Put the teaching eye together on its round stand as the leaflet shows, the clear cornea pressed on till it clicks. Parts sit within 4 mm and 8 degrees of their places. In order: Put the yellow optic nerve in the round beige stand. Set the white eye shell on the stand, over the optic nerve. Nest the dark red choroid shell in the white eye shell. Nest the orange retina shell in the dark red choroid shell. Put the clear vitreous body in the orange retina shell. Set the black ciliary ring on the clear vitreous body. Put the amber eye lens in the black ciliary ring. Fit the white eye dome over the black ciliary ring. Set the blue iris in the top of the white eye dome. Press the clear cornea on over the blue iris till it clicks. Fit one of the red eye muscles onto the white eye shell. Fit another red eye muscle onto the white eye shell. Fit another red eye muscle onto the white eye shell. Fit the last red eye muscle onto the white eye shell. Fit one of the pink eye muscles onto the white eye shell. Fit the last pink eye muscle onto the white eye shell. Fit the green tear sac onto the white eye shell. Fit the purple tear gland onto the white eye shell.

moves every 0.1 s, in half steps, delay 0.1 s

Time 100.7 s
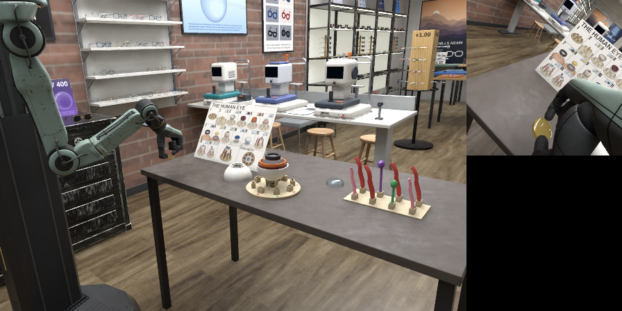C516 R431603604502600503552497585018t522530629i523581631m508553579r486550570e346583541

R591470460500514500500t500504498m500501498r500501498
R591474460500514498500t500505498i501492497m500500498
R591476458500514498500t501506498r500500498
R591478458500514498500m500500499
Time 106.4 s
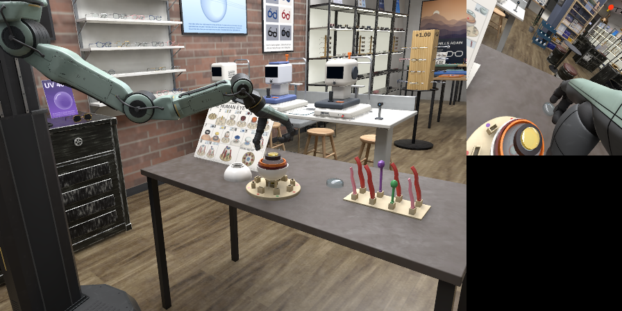C516 R534581557505600503592494538115t521471640i525644631m505624637r483603636e421539538

Rt500492492m500517493r501526491
Rt501497496r500511494
Rt501499498
R494502508500502500500t500507507i500496503m500497503r500500502
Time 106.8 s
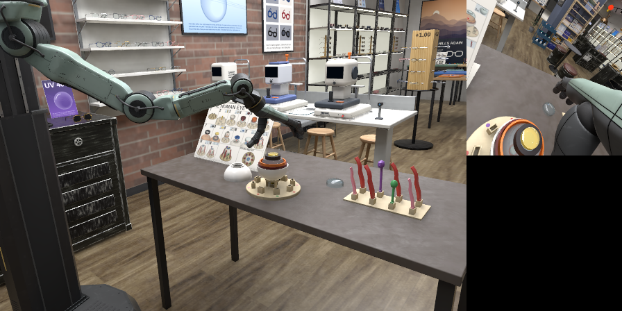C516 R534581557505600503592494538115t520456626i527656626m505655627r484654624e421539538

R481504531498506500500t500512511i500493507m500494507r500493507
R466510555498508500500t500511509i500490509m500491509r500489509
R455520572498510500500t500509505i500489509m500490509r500489509
R448530576499514502500t500509505i500489509m500489508r500489509
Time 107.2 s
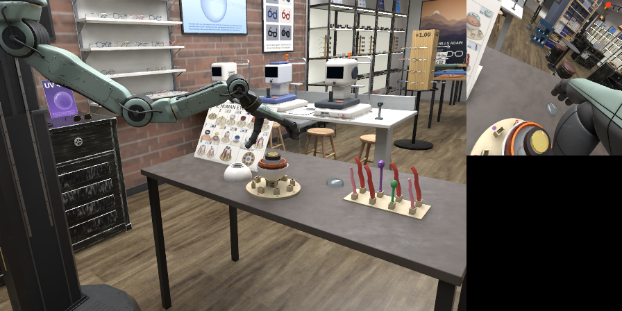C516 R529583566505600502594495533115t519468636i527647634m505648635r484646632e415546544

R446534574499518502500i500489508m500489508r500489508
R443536571500520502500i500495504m500494504r500495504
R440538569500524502500t500502501i500495503m500495503r500496503
R439542566499528502500t500502501i501496502m500496502r500498501
